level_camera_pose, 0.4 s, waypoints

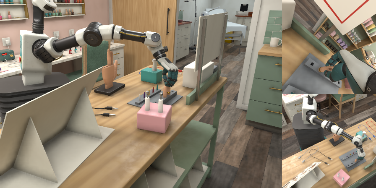R 150 412 1160, -8 99 -12, 83 0 -55, 10, tips 15 31 124, 21 58 126, 3 56 125, -13 50 121, -28 52 110. Base. Camera 503, 0 38 93, 100 -1 0
R538603540492599488583500445010t500500500i500500500m500500500r500500500l500500500 B500500500

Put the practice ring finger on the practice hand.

R537596540492599488583500445000t502519494i500486495m501495497
